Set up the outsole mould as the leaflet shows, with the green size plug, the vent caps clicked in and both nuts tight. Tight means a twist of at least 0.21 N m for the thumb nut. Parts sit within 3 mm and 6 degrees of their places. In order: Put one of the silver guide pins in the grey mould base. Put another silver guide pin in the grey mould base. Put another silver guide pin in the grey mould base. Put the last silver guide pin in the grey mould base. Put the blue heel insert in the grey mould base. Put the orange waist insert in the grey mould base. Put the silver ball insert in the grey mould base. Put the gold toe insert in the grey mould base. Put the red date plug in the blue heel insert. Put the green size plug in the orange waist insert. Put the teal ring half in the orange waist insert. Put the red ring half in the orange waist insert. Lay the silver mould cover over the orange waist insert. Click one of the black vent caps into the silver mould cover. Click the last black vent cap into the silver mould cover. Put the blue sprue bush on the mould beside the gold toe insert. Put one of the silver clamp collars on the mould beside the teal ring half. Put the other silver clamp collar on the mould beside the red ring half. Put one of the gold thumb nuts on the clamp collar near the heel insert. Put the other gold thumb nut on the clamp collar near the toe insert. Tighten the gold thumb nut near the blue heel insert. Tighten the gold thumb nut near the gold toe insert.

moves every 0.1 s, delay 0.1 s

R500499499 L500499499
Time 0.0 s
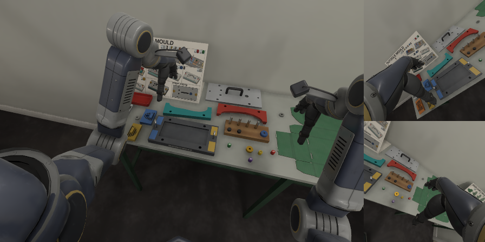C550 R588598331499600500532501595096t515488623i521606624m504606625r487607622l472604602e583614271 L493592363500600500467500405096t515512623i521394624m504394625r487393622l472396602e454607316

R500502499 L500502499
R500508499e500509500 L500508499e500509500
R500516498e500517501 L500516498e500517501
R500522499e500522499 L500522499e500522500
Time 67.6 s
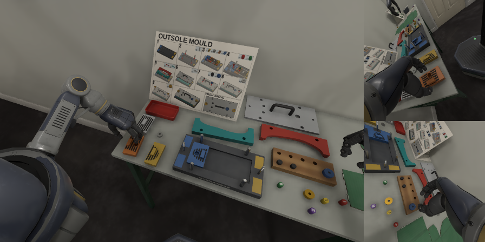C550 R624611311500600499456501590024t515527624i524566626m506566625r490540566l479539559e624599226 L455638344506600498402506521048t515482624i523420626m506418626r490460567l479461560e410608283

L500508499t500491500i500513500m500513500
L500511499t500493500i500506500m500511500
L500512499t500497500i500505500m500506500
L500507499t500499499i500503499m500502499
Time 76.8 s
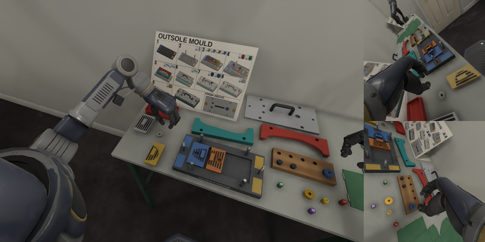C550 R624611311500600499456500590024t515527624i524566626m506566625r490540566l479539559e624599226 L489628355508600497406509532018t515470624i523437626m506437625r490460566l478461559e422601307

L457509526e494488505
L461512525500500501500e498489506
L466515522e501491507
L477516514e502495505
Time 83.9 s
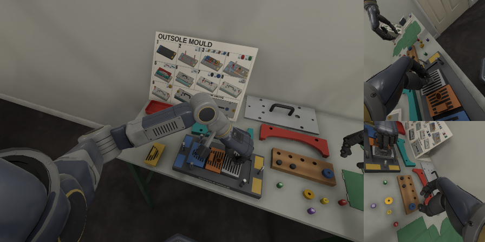C550 R624611311500600499456500590024t515527624i524566626m506566625r490540566l479539559e624599226 L550634322509599506406506533000t516456623i524448626m506450624r490460565l479461559e449606316

Lt502481491i497510495m499508495l501500499
Lt501495497i499501498m500498499r500500501l501500501
Lt500511501i501491500m501488501r500500502l500500502
Lt499517502i500488501m501486502r500500502
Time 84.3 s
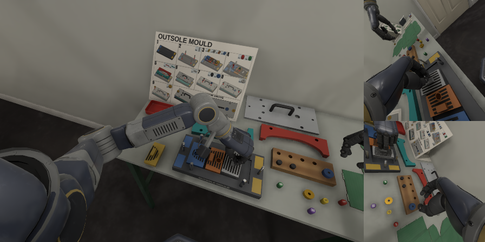C550 R624611311500600499456500590024t515527624i524566626m506566625r490540566l479539559e624599226 L550634322509599506406506533000t516454622i524447625m505449624r490460563l479461557e449606316

Li500490500r500500502l500500502
Li500495500
Lt500503500m500498500l500500501
hold
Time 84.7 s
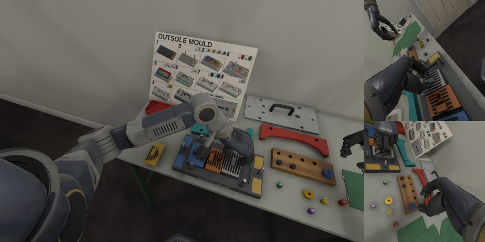C550 R624611311500600499456500590024t515527624i524566626m506566625r490540566l479539559e624599226 L550634322509599506406506533018t514470625i524437625m506437626r490460566l479461560e449606316

L499501501500501500500
L499503502500503500500
L500506503501504500500
L500508503501503500500
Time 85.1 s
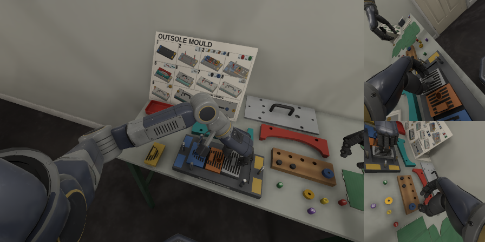C550 R624611311500600499456500590024t515527624i524566626m506566625r490540566l479539559e624599226 L550635322509599506407506536019t515470624i524436625m506436625r490460566l479461560e449606316

L499508501
L499508500
L499507500
hold
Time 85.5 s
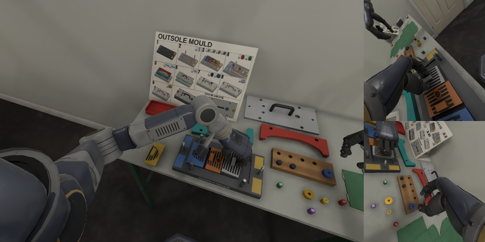C550 R624611311500600499456500590024t515527624i524566626m506566625r490540566l479539559e624599226 L550639323509599506407506537019t515470624i524436625m506436625r490460566l479461560e450607315

hold
hold
Lt500496500i500504500m500504500
Li500505500m500505500
Lt500495500i500505500m500505500
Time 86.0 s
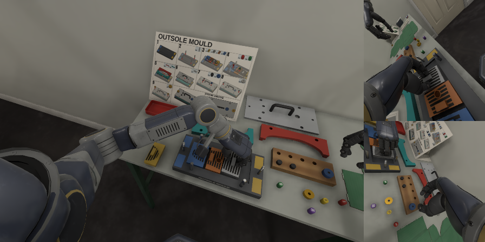C550 R624611311500600499456500590024t515527624i524566626m506566625r490540566l479539559e624599226 L550639323508599506407506537016t515469624i524438625m506438625r490460566l479461560e450607315

Lt500495500
Lt500496500i499500500m500500499
L499502499t500495500
Lt501496499i499504499m500503499
Lt501489496i499508497m500508497r500499498l500500498
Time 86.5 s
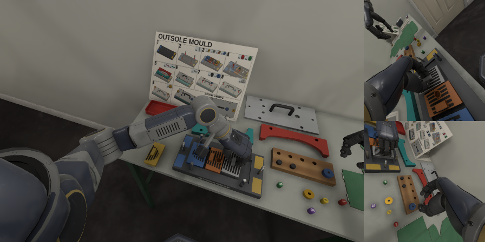C550 R624611311500600499456500590024t515527624i524566626m506566625r490540566l479539559e624599226 L550639323508599506407506537011t515466625i523440626m506439625r490460566l479461560e450607315

Lt502482493i499512496m499511496r500500497l501500497
Lt502481493i498511496
Lt502481493r500500497l501499497
Lm500509496r500500497
L499500498500498500500l500500498
L499499497500496500500r500500497l500500498
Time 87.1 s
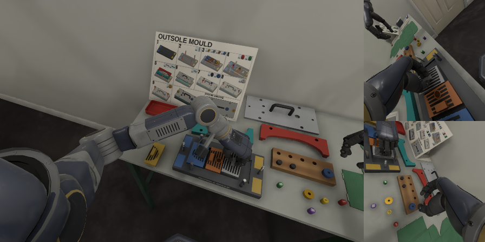C550 R624611311500600499456500590024t515527624i524566626m506566625r490540566l479539559e624599226 L550639323509599506407506537008t515465624i523442625m506442625r490460561l479460555e450607315

L498499495500496500500
L498498495500496500500r500499497l500499498
L498498495
L497499495
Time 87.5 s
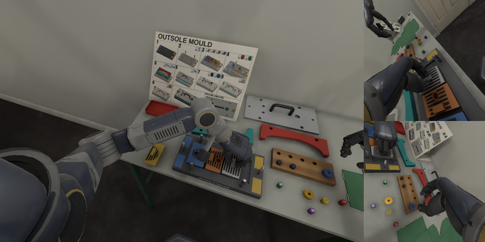C550 R624611311500600499456500590024t515527624i524566626m506566625r490540566l479539559e624599226 L550639322508599507405505532008t515465624i523442625m506442625r491460558l479460553e449609314

L497501498497500501500r499499499l500499499
L498502501495500502500
L499502501495501503500
L498500501495501502500r500499499l500499499
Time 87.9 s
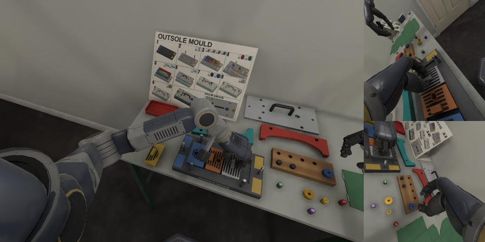C550 R624611311500600499456500590024t515527624i524566626m506566625r490540566l479539559e624599226 L549639321506600503405505531008t514465624i523442625m506442625r490459557l478459552e449609314

L495500501
L492500502
L491500502
L492500502
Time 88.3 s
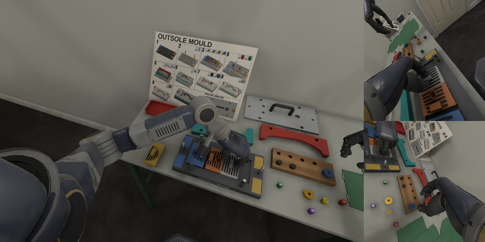C550 R624611311500600499456500590024t515527624i524566626m506566625r490540566l479539559e624599226 L548640322505600499405505531008t514465624i523442625m506442625r490458556l478458551e449608314

hold
L499500500
hold
hold
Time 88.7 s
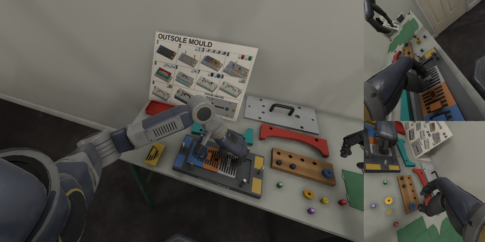C550 R624611311500600499456500590024t515527624i524566626m506566625r490540566l479539559e624599226 L546640323505600499405505531008t515465624i523442625m506442625r490458556l478458551e448609314

hold
Lt501490497i500505498m500504498
Lt500499500i500500501m500501500
Lt500502500i500498500m500498500
Lt500503500i499497500m500497500
L499501499t500503500i500496500m500496500
Lt500506500i500494500m500494500r500501502l500501501
Lt500507500r500503503l501502505
